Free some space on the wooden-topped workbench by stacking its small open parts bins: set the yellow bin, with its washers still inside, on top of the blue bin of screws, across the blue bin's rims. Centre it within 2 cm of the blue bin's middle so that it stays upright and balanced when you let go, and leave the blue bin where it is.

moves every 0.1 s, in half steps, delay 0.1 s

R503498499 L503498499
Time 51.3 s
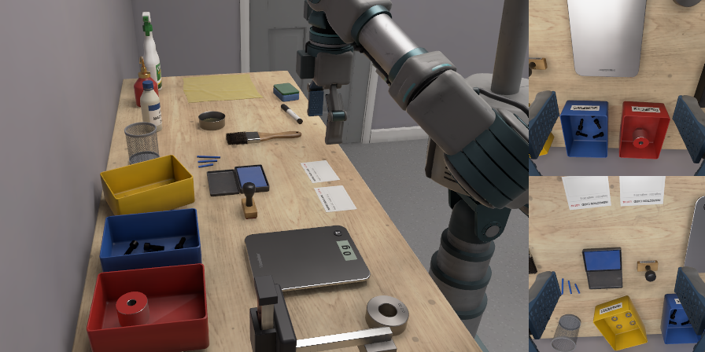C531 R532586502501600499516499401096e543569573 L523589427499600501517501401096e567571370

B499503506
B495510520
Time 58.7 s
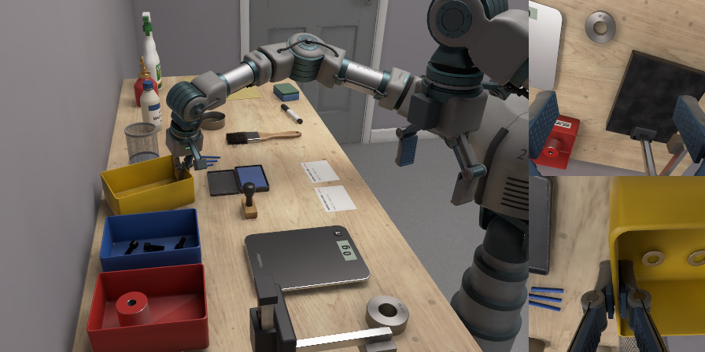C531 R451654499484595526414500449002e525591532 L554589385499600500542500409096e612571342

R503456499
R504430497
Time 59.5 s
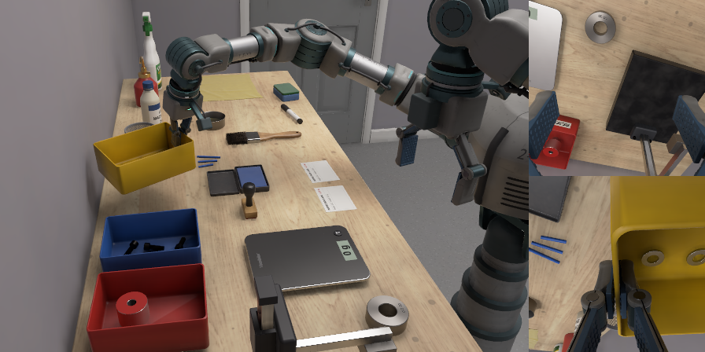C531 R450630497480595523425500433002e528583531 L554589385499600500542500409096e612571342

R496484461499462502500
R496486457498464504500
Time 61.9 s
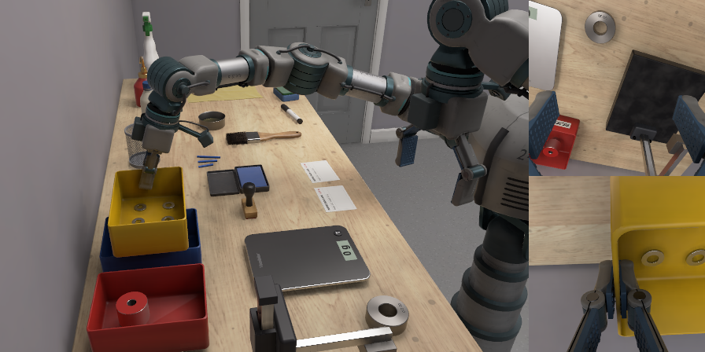C531 R441633455470595495518501402002e522589506 L554589385499600500542501409096e612571342

hold
hold
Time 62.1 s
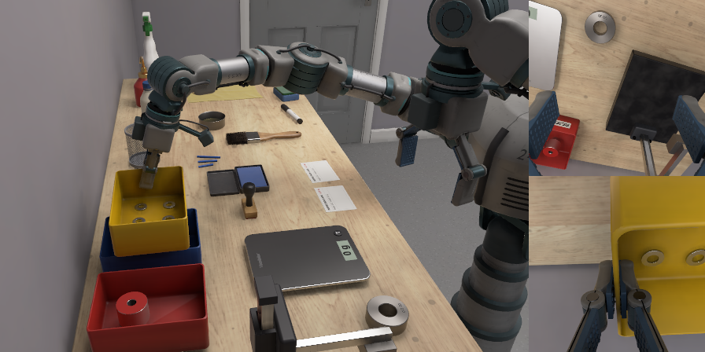C531 R441633456470595495518500402002e522589506 L554589385499600500542501409096e612571342

R503498499
R503502499
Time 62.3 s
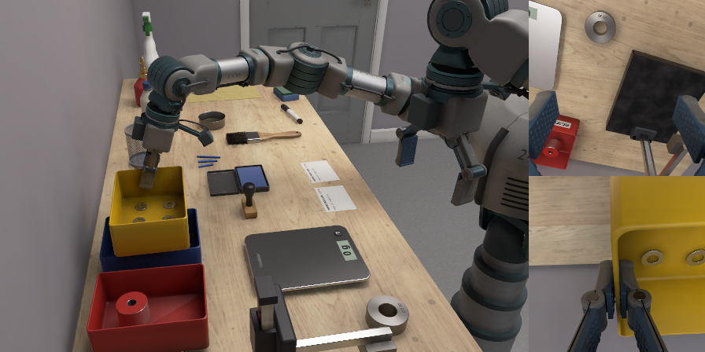C531 R440633456470595495518500402002e522589506 L554589385499600500542501409096e612571342

R502504496
R502506496
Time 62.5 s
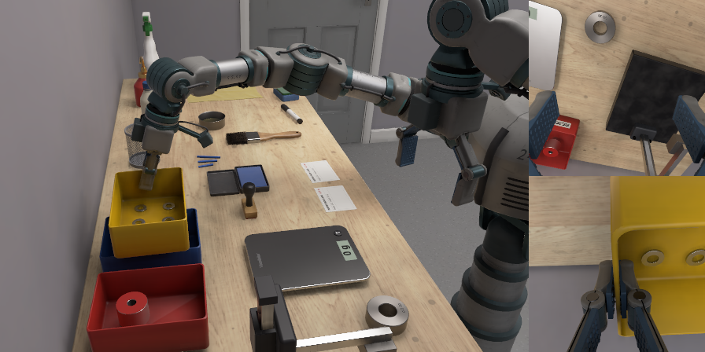C531 R440634455470595495518500402002e522590506 L554589385499600500542501409096e612571342

R502506496
R503506499
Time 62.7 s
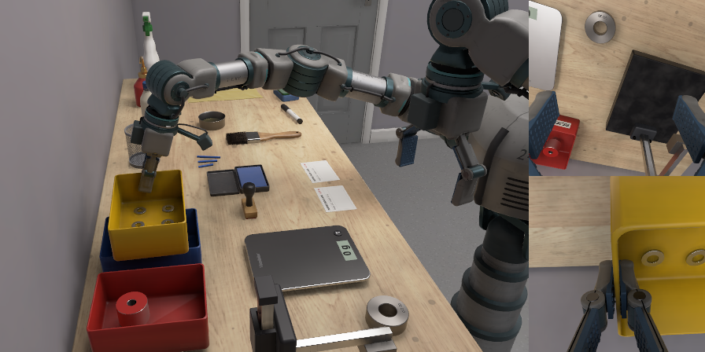C531 R440635455470595495518500402002e522591505 L554589385499600500542501409096e612571342

R503506499
R503504499
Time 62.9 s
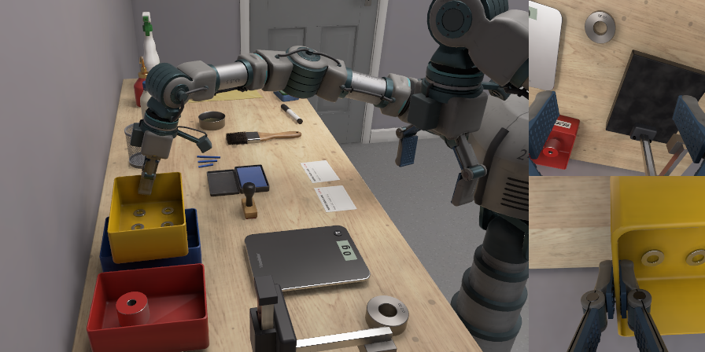C531 R440636455470595495518500402002e522591505 L554589385499600500542501409096e612571342

R504502500
hold
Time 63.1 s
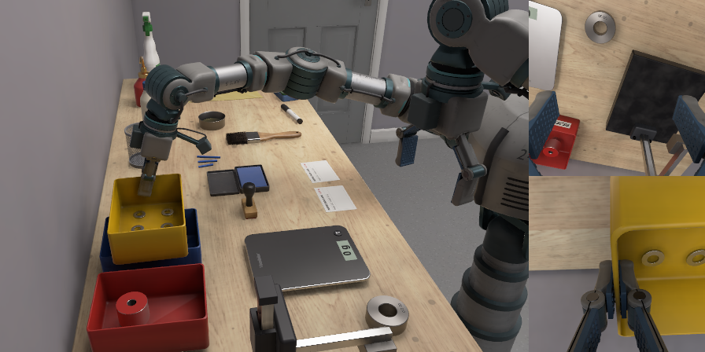C531 R440637454470595494518500402002e522592505 L554589385499600500542501409096e612571342

hold
hold
